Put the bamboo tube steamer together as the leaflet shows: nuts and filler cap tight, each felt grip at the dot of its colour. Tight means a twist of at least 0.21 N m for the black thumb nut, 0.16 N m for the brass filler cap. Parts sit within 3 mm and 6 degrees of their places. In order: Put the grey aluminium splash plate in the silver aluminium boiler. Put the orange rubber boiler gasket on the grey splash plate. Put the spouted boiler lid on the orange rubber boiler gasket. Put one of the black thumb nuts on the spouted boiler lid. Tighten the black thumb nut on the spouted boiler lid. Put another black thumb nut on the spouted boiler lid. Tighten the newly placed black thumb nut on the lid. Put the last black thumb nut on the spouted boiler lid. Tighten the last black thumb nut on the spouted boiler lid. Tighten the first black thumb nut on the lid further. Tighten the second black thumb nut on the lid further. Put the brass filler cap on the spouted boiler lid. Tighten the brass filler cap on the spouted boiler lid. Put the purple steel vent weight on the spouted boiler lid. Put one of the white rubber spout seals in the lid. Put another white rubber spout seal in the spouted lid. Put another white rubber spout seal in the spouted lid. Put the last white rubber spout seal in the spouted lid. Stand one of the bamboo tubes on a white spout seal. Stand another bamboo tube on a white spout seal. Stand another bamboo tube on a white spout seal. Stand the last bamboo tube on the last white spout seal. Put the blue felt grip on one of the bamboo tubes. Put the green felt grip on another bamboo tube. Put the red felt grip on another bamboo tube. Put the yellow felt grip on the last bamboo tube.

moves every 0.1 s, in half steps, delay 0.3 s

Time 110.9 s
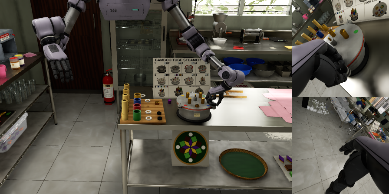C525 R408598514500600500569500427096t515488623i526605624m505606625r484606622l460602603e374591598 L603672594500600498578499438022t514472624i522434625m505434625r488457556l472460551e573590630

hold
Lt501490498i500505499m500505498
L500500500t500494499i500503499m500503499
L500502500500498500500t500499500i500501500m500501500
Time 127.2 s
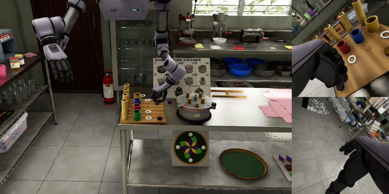C525 R408598514500600500569500427096t515488623i526605624m505606625r484606622l460602603e374591598 L521674607500600500600500498024t515472624i522434625m505434625r488458556l472460551e525600675

B487457565
B487455568
B487456567
B488462558
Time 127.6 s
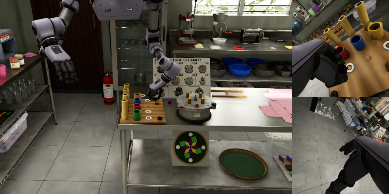C525 R414598509500600500579500439096t515488623i526605624m505606625r484606622l460602603e367591586 L511674618500600500599500514024t515472624i522434625m505434625r488457556l472460551e504600686

B490470547
B494481529
hold
hold
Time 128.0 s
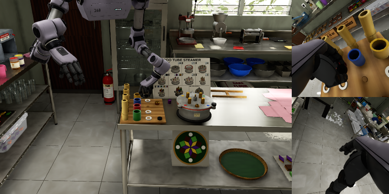C525 R421598504500600500589501454096t515488623i526605624m505606625r484606622l460602603e362591571 L497674628500600500595500531024t515472624i522434625m505434625r488457556l472460551e479600694

L502500501
hold
hold
hold
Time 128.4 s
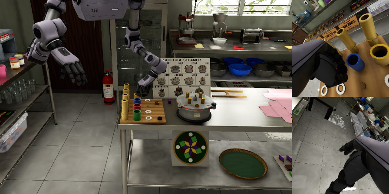C525 R423598503500600500590500455096t515488623i526605624m505606625r484606622l460602603e361591569 L496674629500600500595500533024t515472624i522434625m505434625r488457556l472460551e476600694

L504500502500498500500
L517496502500484500500
L531494505500470500500
L541492508500462500500
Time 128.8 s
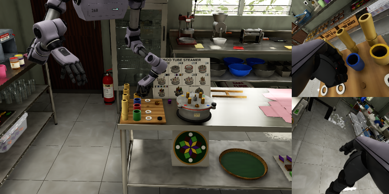C525 R422598503500600500589500455096t515488623i526605624m505606625r484606622l460602603e361591570 L496674629500600500595500533024t515472624i522434625m505434625r488457556l472460551e476600694

L541492508500460500500
L537492506500460500500t501489497i500506498m500505498
L535494507498460499500t502488497i500507498m500506498
L533494506498460499500t502487497
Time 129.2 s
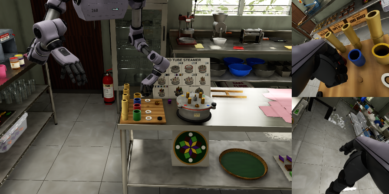C525 R422598503500600500590500455096t515488623i526605624m505606625r484606622l460602603e361591570 L504672630500600501583499555024t515472624i522434625m505434625r488457556l472460551e484596703

L533494506498460499500t502486496m500506498
L532494503500460500500t501488497m500505498
L531494505500462500500t501487496m500506498
L531494505498460499500t501488497m500505498
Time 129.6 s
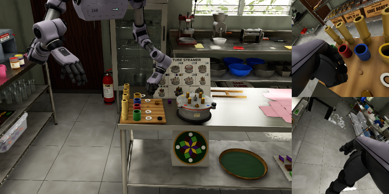C525 R422598503500600500590500455096t515488623i526605624m505606625r484606622l460602603e361591570 L510671631500600500567500575023t515472624i522434625m505434625r488457556l472460551e489593709

L529494506498460499500t501491498i500505499m500504499
L527496505500460500500t501490498
L528496503500462500500t501488497i500506498m500505498
L528496503501462498500t502487497i499507498m500506498
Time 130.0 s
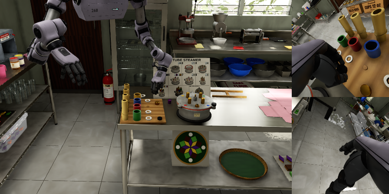C525 R422598503500600500590500455096t515488623i526605624m505606625r484606622l460602603e361591570 L517670632500600500539500592023t515472624i522434625m505434625r488457556l472460551e493587717

L527496505501460498500
L525494504498460499500
L527494505498460499500
L529496506501460498500
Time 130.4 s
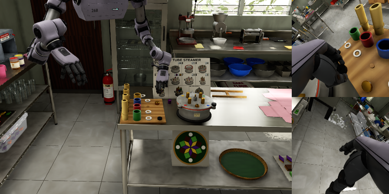C525 R422598503500600500590500455096t515488623i526605624m505606625r484606622l460602603e361591570 L523669633500600501512499599023t515472624i522434625m505434625r488457556l472460551e491586719

L527496505501460498500t501489497m500505498
L525496504501460498500t501487497m500506498
L526498507501460498500
L527498505501460498500
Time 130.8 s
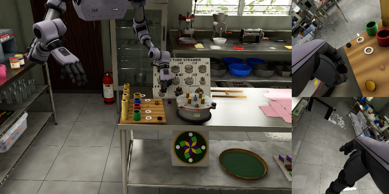C525 R422598503500600500590500455096t515488623i526605624m505606625r484606622l460602603e361591570 L529668634500600500483500598023t515472624i522434625m505434625r488457556l472460551e488585720

L525496504500462500500
L528494503500462500500t501488497m500505498
L529494506501460498500
L527494505501460498500t501489497i500506499
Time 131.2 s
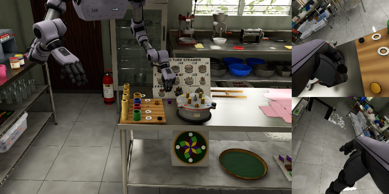C525 R422598503500600500590500455096t515488623i526605624m505606625r484606622l460602603e361591570 L534667635500600500459500591023t515472624i522434625m505434625r488457556l472460551e485585719

L524496506501460498500
L527496505501460498500
L528496503501460498500t501491498i500505499m500504499
L528496503500460500500t501490497
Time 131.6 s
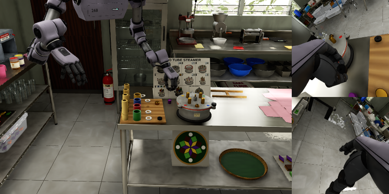C525 R422598503500600500590500455096t515488623i526605624m505606625r484606622l460602603e361591570 L540666636500600500432500573023t515472624i522434625m505434625r488457556l472460551e482587717

L529496504500460500500
L529496506501460498500
L527498505501460498500t501491498i500506498m500505498
L525496504500460500500t501490498m500506498
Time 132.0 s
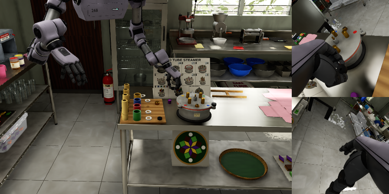C525 R422598503500600500590500455096t515488623i526605624m505606625r484606622l460602603e361591570 L546665637499600500414499551023t515472624i522434625m505433625r488457556l472460551e483590714

L528496503500462500500t501491498m500505498
L529494504501462498500t501488497i500506498m500505498
L529496504501462498500t501489498i500505499
L529496504500460500500t502487497i500506499
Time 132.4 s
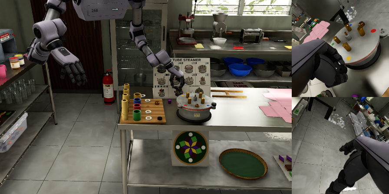C525 R422598503500600500590500455096t515488623i526605624m505606625r484606622l460602603e361591570 L552664638499600500403500524023t515473624i522435625m505434625r488457556l472460551e484593710

L529494504500460500500t501491498i500504499m500503499
L529494504502460501500t501490498i500505499m500504499
L532494503503460499500t501492498
L532494503501462498500t501491498
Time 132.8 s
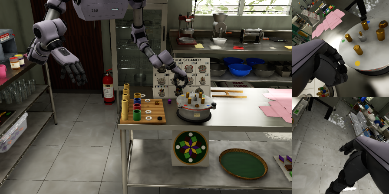C525 R422598503500600500590500455096t515488623i526605624m505606625r484606622l460602603e361591570 L557663639500600499400500499023t515472624i522434625m505434625r488457556l472460551e486595706

L529496504500462500500t501490497
L529496504502460501500t501490498i500506499m500506499
L532496503502460501500t501492498m500505499
L537498503500460500500t501491498
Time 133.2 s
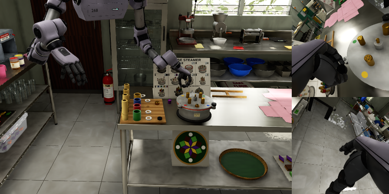C525 R422598503500600500590500455096t515488623i526605624m505606625r484606622l460602603e361591570 L564662640500600499404500471023t515472624i522434625m505433625r488457556l472460551e491598700

L537502506501460498500t501492499i500505499
L537506506503460499500t501493499i500504499m500503499r500500501
L536512505502464501500t501494499l500500501
L527524505500474500500t501494499i500503499m500502499r500501502
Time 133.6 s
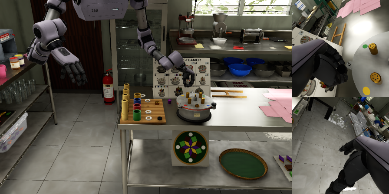C525 R422598503500600500590500455096t515488623i526605624m505606625r484606622l460602603e361591570 L571662641500600499417500444023t515473624i522435626m505434626r488457556l472460551e499600693

L516532504500482500500t501495499r500501502l500501502
L504524500r500501503l500501502
Ll500501502
hold
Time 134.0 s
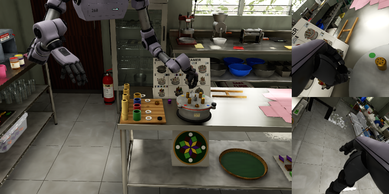C525 R422598503500600500590500455096t515488623i526605624m505606625r484606622l460602603e361591570 L577666643500600500433500426024t515473625i522435625m505434626r488458558l472460552e506601684

L499500502
hold
L504500502
L505502503
L505504503
L502508501
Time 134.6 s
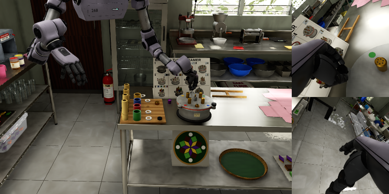C525 R422598503500600500590500455096t515488623i526605624m505606625r484606622l460602603e361591570 L577667642500600500434500425024t515473625i522435625m505434625r488459560l473461554e507601683

L500508500
L500510500
L500512500
L500512500
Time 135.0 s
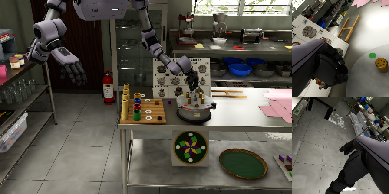C525 R422598503500600500590500455096t515488623i526605624m505606625r484606622l460602603e361591570 L578668643500600500434500425024t515473625i522435625m505434625r488459560l473461554e507601683

L500510500
L500508500
L500506500
hold
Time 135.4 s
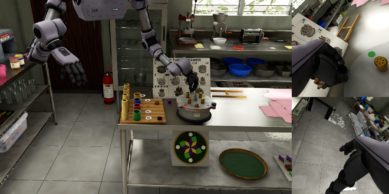C525 R422598503500600500590500455096t515488623i526605624m505606625r484606622l460602603e361591570 L578670643500600500434500425024t515473625i522435625m505434625r488459560l473461554e507602682

Lt500493498
Lt500492498r500500499l500500499
L499502502t500491498i500503499m500503499
L498500504500502500500r500499498l500499498
L497500505500510500500t500490498i500504499r500499498
L499502506500548500500r500499498
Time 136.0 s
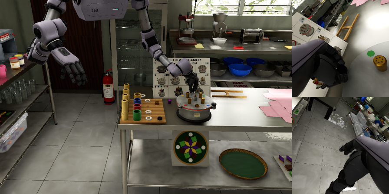C525 R422598503500600500590500455096t515488623i526605624m505606625r484606622l460602603e361591570 L578672643500600500434500425024t515473624i522435625m505434625r488459559l473461554e507602681

L499502506500586500500l500500499
L499502506500610500500
L499502506500614500500
L499500506500614500500
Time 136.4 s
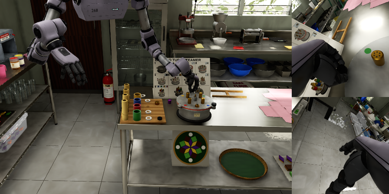C525 R422598503500600500590500455096t515488623i526605624m505606625r484606622l460602603e361591570 L578672643500600500414500449023t515473625i522435625m505435625r488457557l472460552e504600690

L499500506500610500500
L501500507498604499500
L501500507498598499500t499492498m500502500
L502500505500588500500
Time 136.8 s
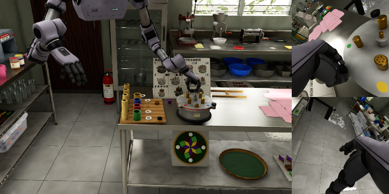C525 R422598503500600500590500455096t515488623i526605624m505606625r484606622l460602603e361591570 L578672643500600501404499528023t516473625i522435625m505435625r488457557l472460551e507591708

L503500506500576500500
L503502506500570500500
L503502504500570500500t498493498
L503500504502570501500t498493498m500503499
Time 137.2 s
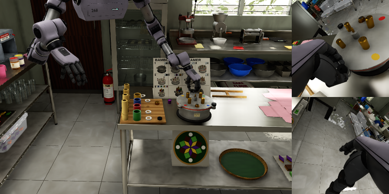C525 R422598503500600500590500455096t515488623i526605624m505606625r484606622l460602603e361591570 L578672643500600500434500575024t516473624i522434625m505434625r488457557l472460551e515584714

L503500504502568501500t498492498
L503500504502572501500t498491498i500506499m500504499
L504500502501584503500t499490498i500507499m500505499
L504498502499596502500r500500499
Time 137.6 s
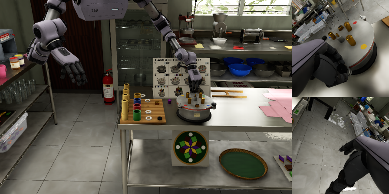C525 R422598503500600500590500455096t515488623i526605624m505606625r484606622l460602603e361591570 L578672643501600500477500597024t515472624i522434625m505434626r488457557l472460551e527576715

L503498499499604502500t499492498
L503498499499612502500t499493498i500506498m500504498l500499499
L503500499502612501500t499495499m500504499l500499500
L502500501502612501500t499495499i500504499m500503499r500500501l500500501
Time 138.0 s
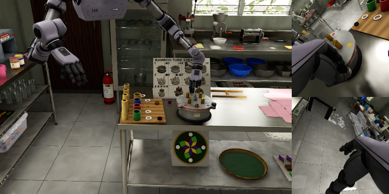C525 R422598503500600500590500455096t515488623i526605624m505606625r484606622l460602603e361591570 L578672644501600500546500589023t515471624i522433626m505433626r488457556l472460551e539577702

L502498501502612501500i500505499m500504499r500500502
L501498498502612501500t500493498
L501500498503614499500
L498500499503610499500
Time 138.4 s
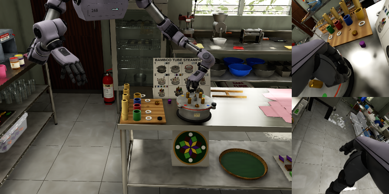C525 R422598503500600500590500455096t515488623i526605624m505606625r484606622l460602603e361591570 L578672644500600499596500529024t514472624i522434625m505433626r488457557l472460552e540585680

L498498499504580500500
hold
Lt501490498r500500499
L500500500500502500500l500500499
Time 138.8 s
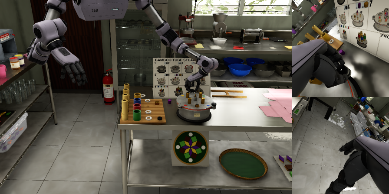C525 R422598503500600500590500455096t515488623i526605624m505606625r484606622l460602603e361591570 L578672643500600499591500459024t514474624i522435625m505434626r488457558l472460552e536590665

hold
Lt501491498r500500499
Lt500494499i500503499m500502499
L498500499500498500500t500497500i500501500m500501500
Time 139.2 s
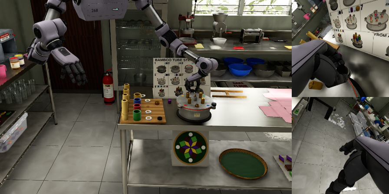C525 R422598503500600500590500455096t515488623i526605624m505606625r484606622l460602603e361591570 L578672643500600500590500456024t514473624i522435625m505434626r488457557l472460551e536591664

L496500498500496500500t500501500i500499500m500499500r500500501
L496500498500494500500
L498502499500492500500i500499500m500499500
L500502500500462500500t500500499i500499500m500498500
L500500500500422500500t500502500i500497500m500497500
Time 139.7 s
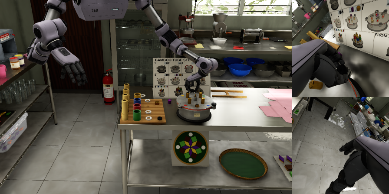C525 R423598503500600500590500455096t515488623i526605624m505606625r484606622l460602603e361591570 L578672643500600500590500457026t515475625i522434625m505434626r488457557l472460551e536591664

L502498501500398500500t500506500i501493500m500493500r500501501l500501502
L501500503500392500500t500506500i501493500r500502505l500501504
L500500500499390502500t500504500r500501505l500501504
L500500500497392501500t500501500r500501506l500501505
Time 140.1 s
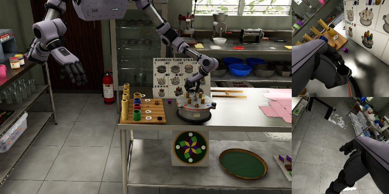C525 R422598503500600500590500455096t515488623i526605624m505606625r484606622l460602603e361591570 L578672643501600501600499502032t515477624i522431625m505430626r488458557l472460552e539588672

L502498501497390501500r500501504l500501504
L499498502497392501500r500501503l500501503
L499498502498390499500l500500502
L499500502498392499500r500500501l500500501
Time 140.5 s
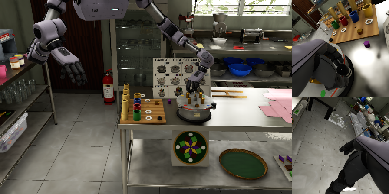C525 R422598503500600500590500455096t515488623i526605624m505606625r484606622l460602603e361591570 L578672643500600501570499572040t515481624i523426625m505426626r489460564l473462557e540581693

L500500500496404498500
L498500499496418498500
L498500499497430496500
L498500499499432497500
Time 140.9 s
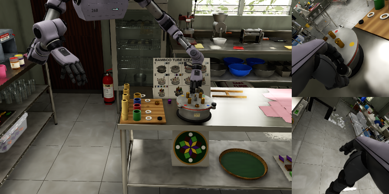C525 R422598503500600500590500455096t515488623i526605624m505606625r484606622l460602603e361591570 L578672643499600502509498600040t515481624i523426625m505426626r489460566l473462559e536575708

L499500497498434499500
L499498497496432498500
L499498497499428497500
L498500499501422498500
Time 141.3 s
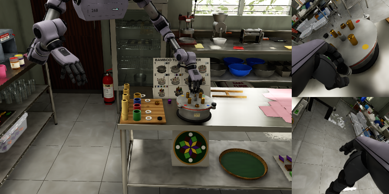C525 R422598503500600500590500455096t515488623i526605624m505606625r484606622l460602603e361591570 L578672643499600501454499589040t515481624i523426625m505426626r489460566l473462559e523579715

L499502497499414497500
L498502499500406496500
L500500500502396496500
L501500498501394498500
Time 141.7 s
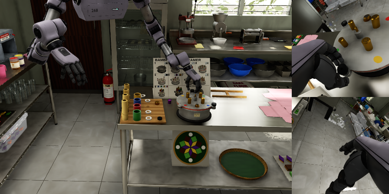C525 R422598503500600500590500455096t515488623i526605624m505606625r484606622l460602603e361591570 L578672643499600500414499551040t515481624i523426625m505426626r489460566l473462559e511587712

L501500498501392498500
L499500497503392499500
L499498497503392499500
L501498498503392499500
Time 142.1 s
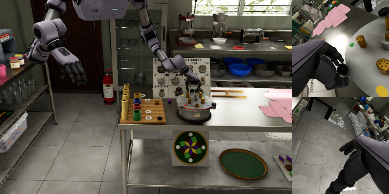C525 R422598503500600500590500455096t515488623i526605624m505606625r484606622l460602603e361591570 L578672643500600499402499478040t515481624i523426625m505426626r489460566l473462559e504597698

L502500501502390501500
L501500498502390501500
L501498498504390502500
L500496500504390502500
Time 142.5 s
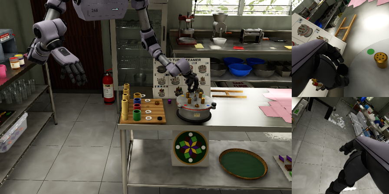C525 R422598503500600500590500455096t515488623i526605624m505606625r484606622l460602603e361591570 L578672643500600499438499422040t515481624i523426625m505426626r489460566l473462559e506601683

L500496500502396501500
L502496501502432501500
hold
L497500501501494503500
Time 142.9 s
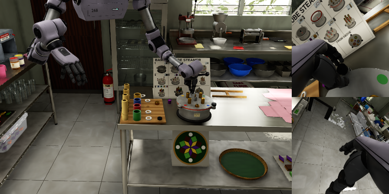C525 R422598503500600500590500455096t515488623i526605624m505606625r484606622l460602603e361591570 L578672643501600499511499401040t515481624i523426625m505426626r489460566l473462559e517600667

hold
hold
L502500501500502500500t500498500i500502500m500503499
L502500501500504500500t500495500i500505500m500506499
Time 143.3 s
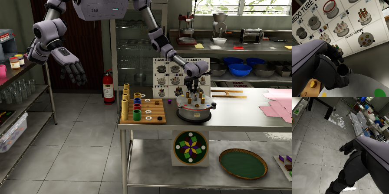C525 R422598503500600500590500455096t515488623i526605624m505606625r484606622l460602603e361591570 L578672643500600500532500405040t515481624i523426625m505426626r489460566l473462559e523598663

L502500501500506500500
L501500498500512500500t500495500i500505500m500505500
L500500500500546500500t500496500i500505500m500504500
L498500499500584500500t500496500
